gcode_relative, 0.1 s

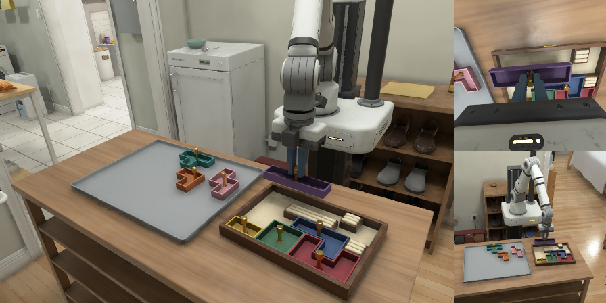R 502 133 979, 1 0 -100, 7 100 0, 12. Base. Camera 1131 409 1378, -71 -54 -45, -58 81 -6

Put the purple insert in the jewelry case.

G91 G1 X-2.6 Y8.3 Z-8.1 A0.0 B0.0 C0.0 S6.3
